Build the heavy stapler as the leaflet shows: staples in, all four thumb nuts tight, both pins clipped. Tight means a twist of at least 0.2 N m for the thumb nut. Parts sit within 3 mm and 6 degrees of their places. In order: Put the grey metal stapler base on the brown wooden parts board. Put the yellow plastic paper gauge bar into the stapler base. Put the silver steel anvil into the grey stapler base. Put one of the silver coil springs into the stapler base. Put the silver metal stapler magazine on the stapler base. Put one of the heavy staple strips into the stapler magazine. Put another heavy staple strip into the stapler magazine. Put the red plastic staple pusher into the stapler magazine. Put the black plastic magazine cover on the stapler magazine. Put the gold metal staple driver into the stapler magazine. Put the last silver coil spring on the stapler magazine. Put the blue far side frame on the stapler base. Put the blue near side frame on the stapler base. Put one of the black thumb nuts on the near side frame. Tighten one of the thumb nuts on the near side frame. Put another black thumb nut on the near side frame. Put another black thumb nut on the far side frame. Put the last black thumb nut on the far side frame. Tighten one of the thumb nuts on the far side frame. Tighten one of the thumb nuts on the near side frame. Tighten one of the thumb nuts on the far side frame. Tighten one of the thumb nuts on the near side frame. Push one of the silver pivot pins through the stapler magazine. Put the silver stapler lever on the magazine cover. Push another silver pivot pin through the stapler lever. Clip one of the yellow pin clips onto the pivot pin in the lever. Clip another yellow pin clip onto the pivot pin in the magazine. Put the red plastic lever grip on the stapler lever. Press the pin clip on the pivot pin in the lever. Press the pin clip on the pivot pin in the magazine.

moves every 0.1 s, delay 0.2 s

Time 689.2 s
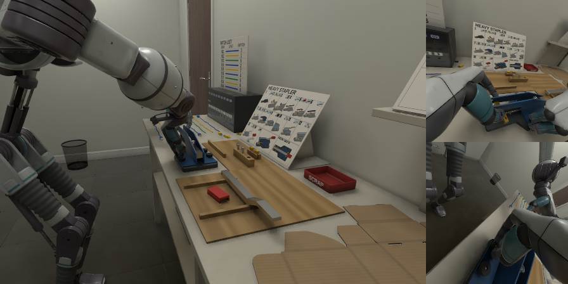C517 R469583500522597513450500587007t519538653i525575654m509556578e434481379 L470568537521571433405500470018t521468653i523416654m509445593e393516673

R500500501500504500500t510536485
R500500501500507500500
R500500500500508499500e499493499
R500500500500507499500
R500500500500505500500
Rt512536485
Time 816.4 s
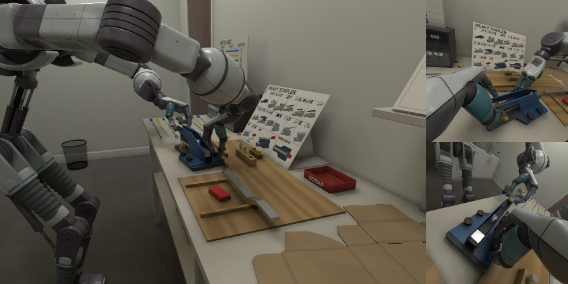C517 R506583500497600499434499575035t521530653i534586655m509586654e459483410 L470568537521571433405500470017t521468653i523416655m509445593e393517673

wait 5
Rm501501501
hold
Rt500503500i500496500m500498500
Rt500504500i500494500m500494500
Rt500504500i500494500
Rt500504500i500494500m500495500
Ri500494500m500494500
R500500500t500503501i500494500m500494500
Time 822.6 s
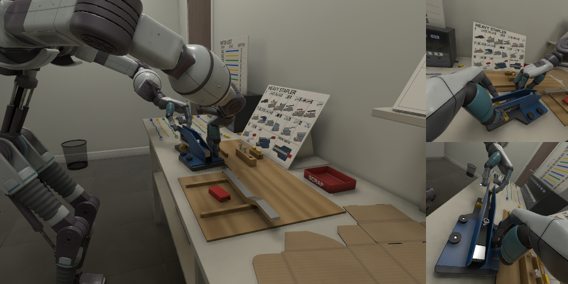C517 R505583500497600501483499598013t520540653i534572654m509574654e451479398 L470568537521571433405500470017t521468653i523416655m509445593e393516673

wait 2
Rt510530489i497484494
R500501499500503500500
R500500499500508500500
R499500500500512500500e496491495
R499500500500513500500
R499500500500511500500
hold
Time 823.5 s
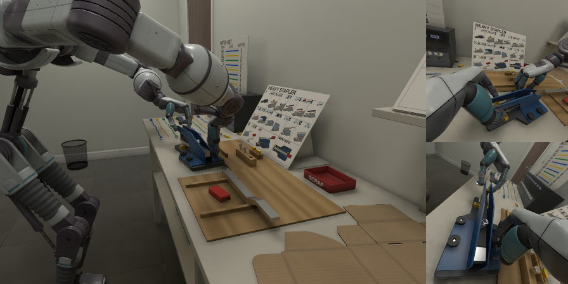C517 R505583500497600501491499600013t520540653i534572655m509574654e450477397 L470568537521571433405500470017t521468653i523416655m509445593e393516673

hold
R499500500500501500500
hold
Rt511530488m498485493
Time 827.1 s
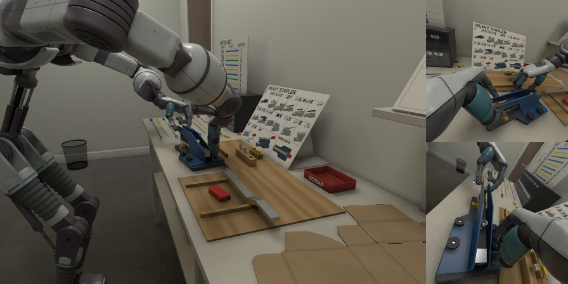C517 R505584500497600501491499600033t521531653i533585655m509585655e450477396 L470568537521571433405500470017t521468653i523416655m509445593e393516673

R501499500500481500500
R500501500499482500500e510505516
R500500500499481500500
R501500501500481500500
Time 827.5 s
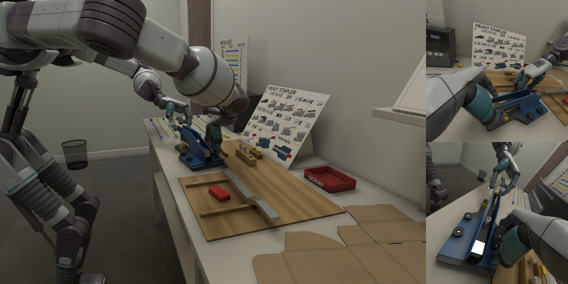C517 R505583500498600501465498594033t522531653i533585655m509585655e453481400 L470568537521571433405500470017t521468653i523416655m509445593e393517673

R500502500500482501500e510504517
R501501500499484501500
R500500500499487500500
R500501501499491500500
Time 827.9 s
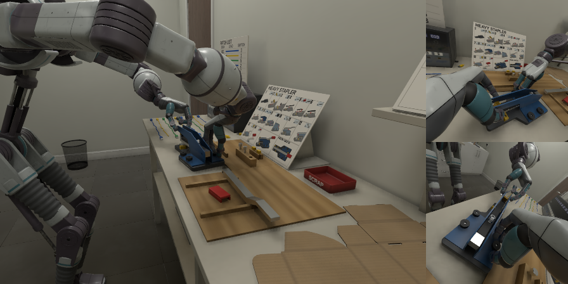C517 R506583500497600501443498582033t522531653i533585655m509584654e456483406 L470568537521571433405500470017t521468653i523416655m509445593e393516673

R500501500
Rm501502500
hold
hold
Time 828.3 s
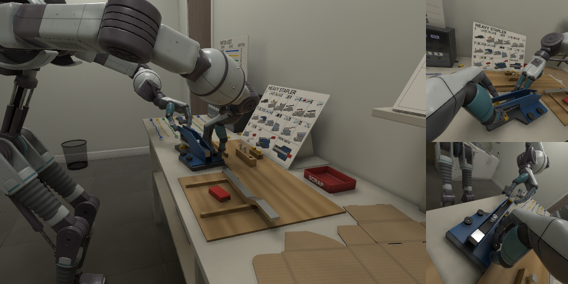C517 R506583500497600500434498575033t522531653i533585655m509584654e459483410 L470568537521571433405500470017t521468653i523416655m509445593e393516673

Rt500502501i500496500m500497501
Rt500504501i500495500
Ri500494500m500496500
Rt499506500i500494500m500494500
Rt499507500i500494500m500495500
Rt500507499i500494500m500495500
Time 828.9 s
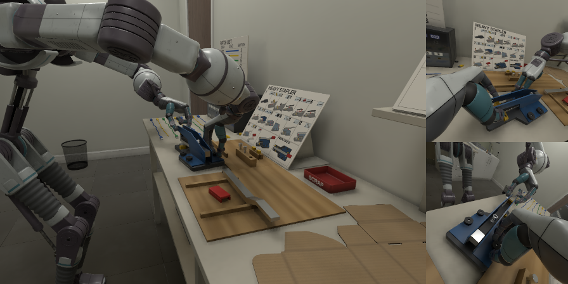C517 R506583500497600499434499575026t522534654i533580655m509581654e459483410 L470568537521571433405500470017t521468653i523416655m509445593e393516673

Rt500507500i500499500m500494500
Rt501507498i499496499m500497499
Rt502519494i498491496m499492496
Rt503529488i498485494m499487493
Rt502524491i498487495m499489494
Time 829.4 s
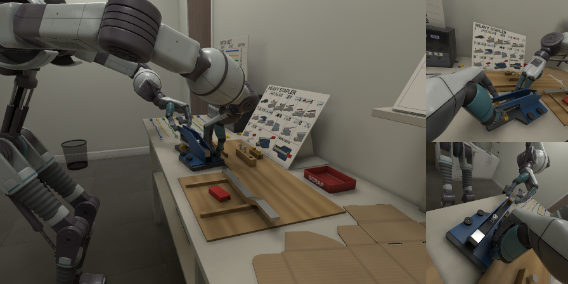C517 R505583500497600499434499575017t521539654i534576655m509576655e459483410 L470568537521571433405500470017t521468653i523416655m509445593e393516673

Rt503524491m499489495
Rt503523492i498489496
Rt502521493i498489497m499491496
Rt503524492i498488496m500489496
R500499500500501500500t504528489i497486495m500487494
R500499501500506500500t504530489i497485495
R500499501500513500500t503524492i498488496m499489495
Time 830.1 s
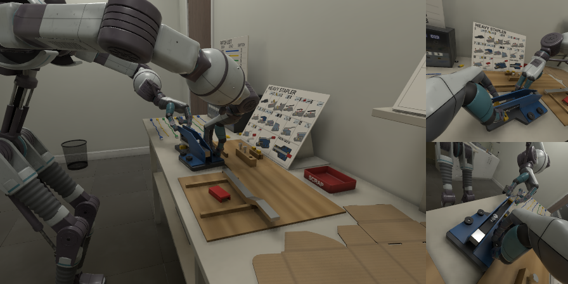C517 R506584500497600499434499575014t521541653i534575654m509575654e459483410 L470568537521571433405500470017t521468653i523416655m509445593e393516673

R500499500500517500500e492495485
R500500500500517500500t505527490i497487495m499488495
R500500501501511499500t506530489i497486495m499486494
Rt508530489
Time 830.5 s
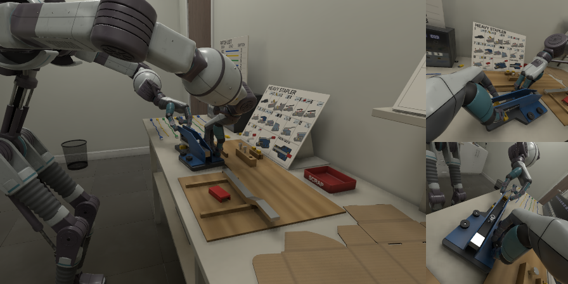C517 R505584499497600499448499586014t519541653i534574654m509576654e457483407 L470568537521571433405500470017t521468653i523416655m509445593e393516673

Rm499485493
hold
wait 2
Rt509530488
hold
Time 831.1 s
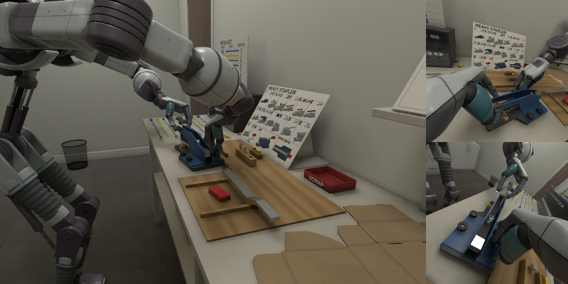C517 R505584500498600500454499589013t518541653i535573654m509576654e455482404 L470568537521571433405500470017t521468653i523416655m509445593e393517673

hold
hold
R501500501500507500500
R501500501500514500500t510530488
R501500501500518500500e492493488
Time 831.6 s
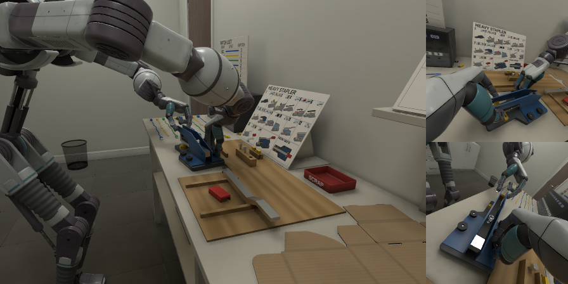C517 R505584500498600500454499589013t519541653i535573654m509576654e455482404 L470568537521571433405500470017t521468653i523416655m509445593e393517673

R501500501500517500500
R501500501500511500500
hold
hold
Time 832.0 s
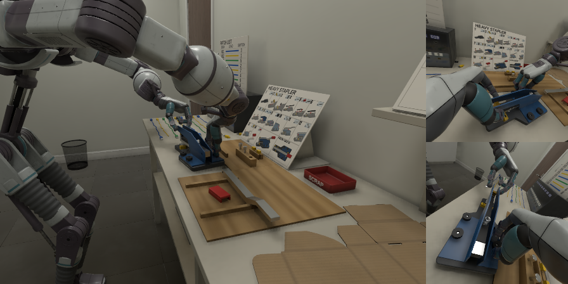C517 R505584500497600500475499597013t519541653i535574654m509576654e453480400 L470568537521571433405500470017t521468653i523416655m509445593e393516673

Rt510530488i496485494
hold
hold
hold
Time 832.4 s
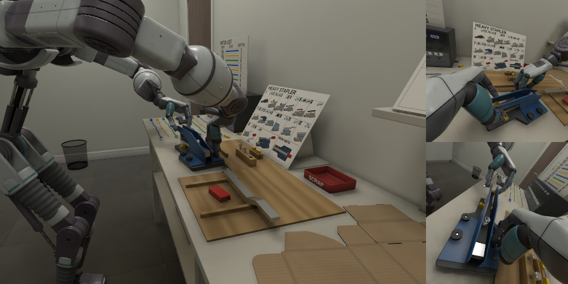C517 R505584500497600500476499597013t520541653i535574654m509575654e452480399 L470568537521571433405500470017t521468653i523416655m509445593e393516673

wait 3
R501500501500508500500t511531488
R500500501500515500500
R500499500500518500500e493488490
R500499500500517499500
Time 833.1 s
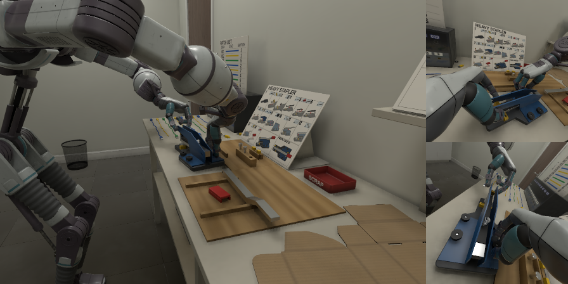C517 R505584500497600500479499598013t520540653i534573654m509575654e452479399 L470568537521571433405500470017t521468653i523416655m509445593e393516673

R501499500500511499500
hold
R501499500501502500500
hold
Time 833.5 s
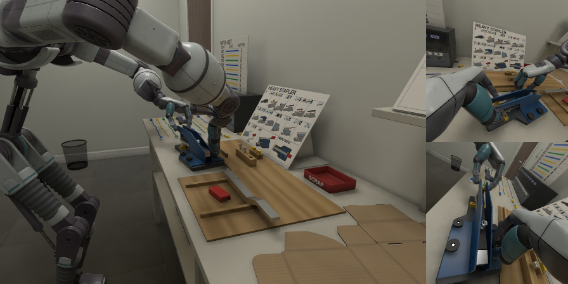C517 R505584500497600501500499600013t520540653i534574654m509575654e450476396 L470568537521571433405500470017t521468653i523416655m509445593e393516673

R501499501500501500500
hold
hold
hold
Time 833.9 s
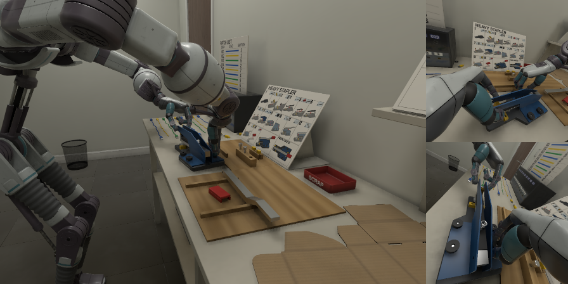C517 R505584500497600502501498600013t521540653i534574654m509575654e449476395 L470568537521571433405500470017t521468653i523416655m509445593e393516673

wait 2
Rt511531488
hold
Rt507518495i498491497m499492497
Rt500502500i500499500m500499500
Rt500499500i500501500m500501500
hold
Rt501500499i500501499m500501499
Ri500501500m500501500
Rt501497499i500504500m500504500
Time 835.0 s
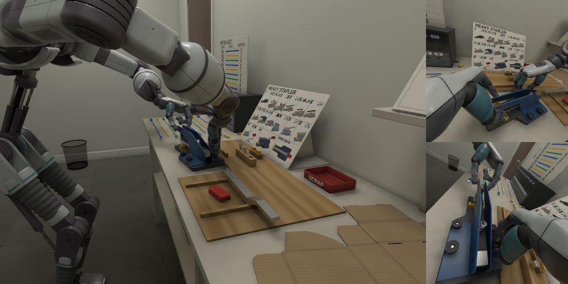C517 R505583500497600501501499600018t520537653i535575655m509576654e449476396 L470568537521571433405500470017t521468653i523416655m509445593e393516673

Rt501493500i500510500m500508501
Rt501492500i499511500
Rt500496500i499506500
Rt500499500i499501500
hold
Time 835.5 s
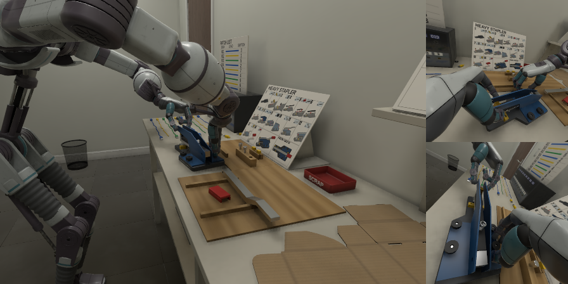C517 R506583500497600501502499600032t521532653i535584654m509583654e449475396 L470568537521571433405500470017t521468653i523416655m509445593e393516673

Rt500501501i500499500
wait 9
R500500500500497500500
R500501499500494500500
R500501500500490500500
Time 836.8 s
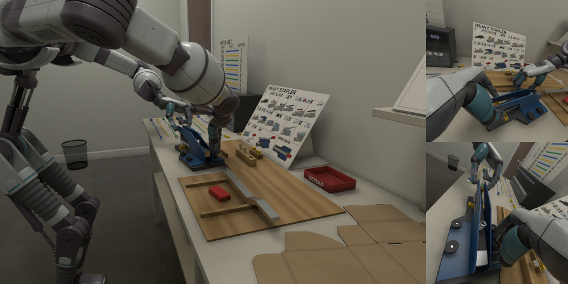C517 R505583500497600501502499600033t521531654i534585654m509584655e449476396 L470568537521571433405500470017t521468653i523416655m509445593e393516673

R499500500500486500500e505506507
R499500501500483500500
R500500501500482500500
R500501501500482500500
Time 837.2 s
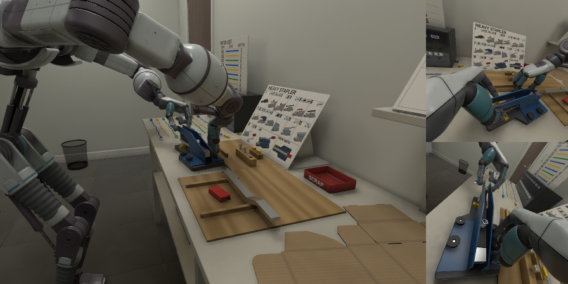C517 R505583500497600501488499599033t521531654i534585654m509584655e450478397 L470568537521571433405500470017t521468653i523416655m509445593e393516673

R501501500499482500500e510505515
R501501500499482501500
R501500500499482501500
R500500501500482500500e510503516
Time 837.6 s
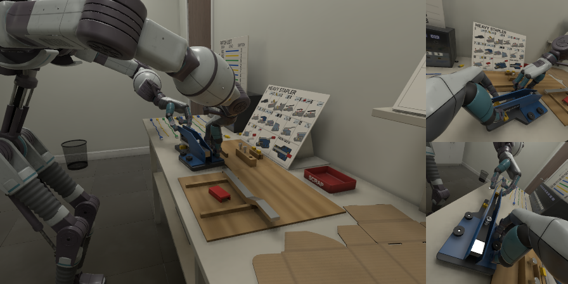C517 R505583500498600501464499593033t522531654i534585654m509584655e453481401 L470568537521571433405500470017t521468653i523416655m509445593e393516673

R500500500500483500500
R500500500499487500500
R500501500499492500500
R500501500499496500500m500502500
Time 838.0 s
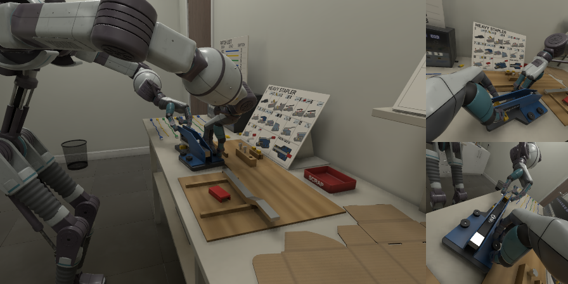C517 R506583500498600500442498581033t521531654i534585654m509584654e457483407 L470569537521571433405500470017t521468653i523416655m509445593e393517673

hold
hold
Rt500503499i500499500m500500501
Rt500506499i500496500m500496500
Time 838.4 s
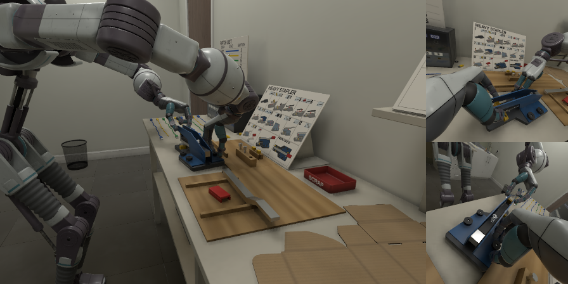C517 R506583500498600499436499576033t521531654i534585654m509584654e458483410 L470568537521571433405500470017t521468653i523416655m509445593e393517673

hold
Rt500504500i500496500m500495500
R500500500500500500500i500496500m500496500
Rt500502500i500496500m500496500
Rt500503500i500496500m500495500
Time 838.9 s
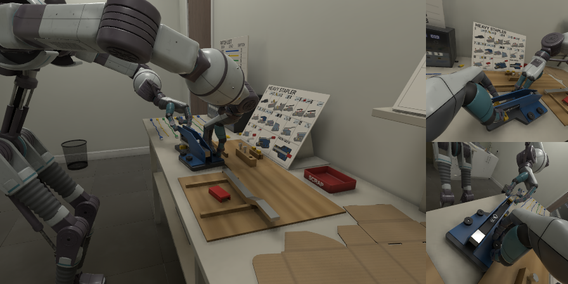C517 R505584500497600499435499576023t521537653i534581654m509580654e459483410 L470568537521571433405500470017t521468653i523416655m509445593e393517673

Rt500501500i500495500m501500500
Rt500499500i500495500m500501500
Rt500505499i499498499m500497499
Rt501517496i498494498m499491497
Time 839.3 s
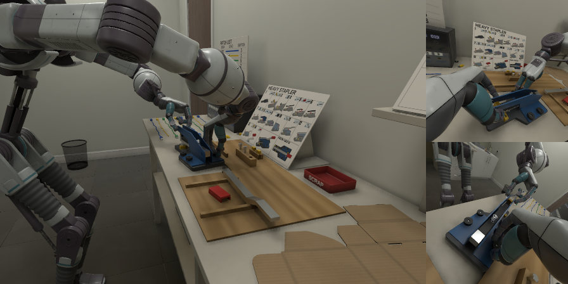C517 R505583500497600499435499576019t521537653i534576655m509577655e459483410 L470568537521571433405500470017t521468653i523416655m509445593e393517673

Rt502519494i498493497
Rt502520494i499491497m499490496
Rt502521493i499490497
R500500501500504500500t503525492i498488496m500487495
R500500501500510500500t503527490i498487495m500486494
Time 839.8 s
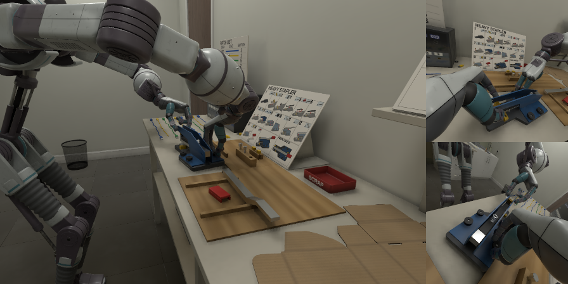C517 R505584500497600499435499576016t521540653i534576654m508576654e458483410 L470568537521571433405500470017t521468653i523416655m509445593e393517673

R499500500500515500500t504529489i498487495e493495488
R499500500500517500500
R500500500500514500500m498485493
hold
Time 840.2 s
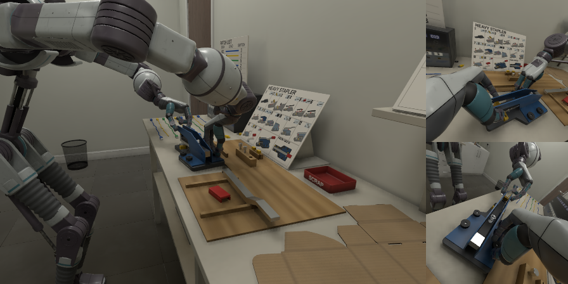C517 R505583500497600499447499585015t520540653i534574654m510576655e457483407 L470568537521571433405500470017t521468653i523416655m509445593e393516673

hold
hold
hold
hold
Rt507529489i497489496
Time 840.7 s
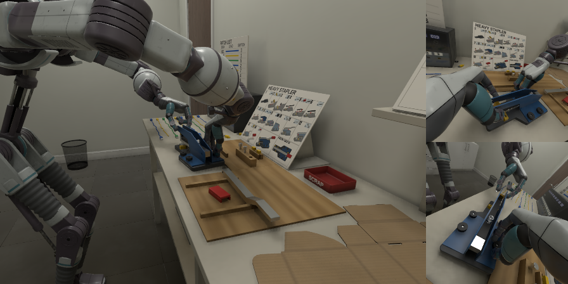C517 R505584499497600500455499589015t519540653i534574654m508576654e455482404 L470568537521571433405500470017t521468653i523416655m509445593e393516673

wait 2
R500500501500507500500
R500500501500514500500
R500500501500517500500e492493487
R500500501500516500500t509529489m500484493
R500499501501511500500
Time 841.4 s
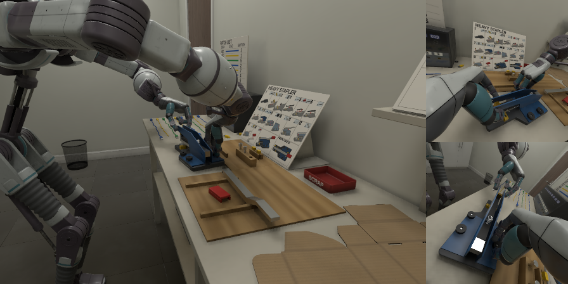C517 R505584499497600500463499593014t519540652i533573653m508576654e454481402 L470568537521571433405500470017t521468653i523416655m509445593e393516673

R500499501
hold
hold
hold
